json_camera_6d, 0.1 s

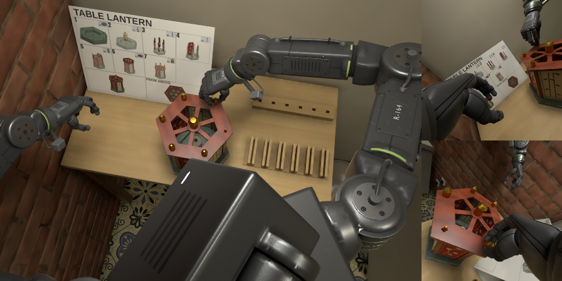R 10 -107 923, 1 36 93, -100 8 -2, 10, tips 12 26 105, 20 47 106, 6 50 105, -8 34 54, -18 33 49. L -306 -54 876, 27 28 92, -37 92 -17, 30, tips 13 -17 105, 20 -60 106, 5 -60 105, -8 -34 56, -18 -33 50. Base. Camera 1063, 0 -34 -94
{"right": {"position": [0.010, -0.107, 0.923], "rotation": [0.082, 0.930, -0.358, -0.997, 0.079, -0.022], "gripper": 0.010, "thumb": [0.012, 0.026, 0.105], "index": [0.020, 0.047, 0.106], "middle": [0.006, 0.050, 0.105], "ring": [-0.008, 0.034, 0.054], "little": [-0.018, 0.033, 0.049]}, "left": {"position": [-0.306, -0.054, 0.876], "rotation": [0.891, 0.290, -0.350, -0.365, 0.915, -0.169], "gripper": 0.030, "thumb": [0.013, -0.017, 0.105], "index": [0.020, -0.060, 0.106], "middle": [0.005, -0.060, 0.105], "ring": [-0.008, -0.034, 0.056], "little": [-0.018, -0.033, 0.050]}, "base": [0.000, 0.000, 0.000]}

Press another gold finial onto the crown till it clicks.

{"right": {"position": [0.011, -0.107, 0.924], "rotation": [0.082, 0.930, -0.358, -0.997, 0.079, -0.023], "gripper": 0.000, "thumb": [0.013, 0.031, 0.104], "index": [0.020, 0.044, 0.105], "middle": [0.006, 0.049, 0.105], "ring": [-0.008, 0.034, 0.053], "little": [-0.018, 0.033, 0.050]}, "left": {"position": [-0.306, -0.055, 0.876], "rotation": [0.891, 0.291, -0.350, -0.365, 0.915, -0.169], "gripper": 0.030, "thumb": [0.013, -0.017, 0.105], "index": [0.020, -0.060, 0.106], "middle": [0.005, -0.061, 0.105], "ring": [-0.008, -0.034, 0.056], "little": [-0.018, -0.033, 0.050]}, "base": [0.000, 0.000, 0.001]}
